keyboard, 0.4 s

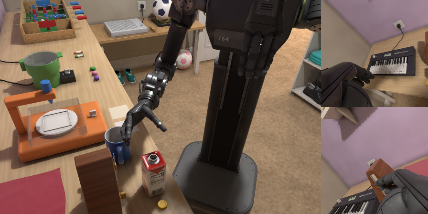R -32 457 488, 39 21 -90, -92 -2 -40, 81, tips 13 -10 103, 18 89 104, 3 90 105, -11 90 102, -24 88 86. L 179 232 465, 0 100 0, 38 0 93, 81, tips 13 10 103, 18 -89 104, 3 -90 105, -11 -90 102, -24 -88 86. Camera 644, 1 60 80, 100 -1 0

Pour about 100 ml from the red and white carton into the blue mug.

R> d3 r1 l1
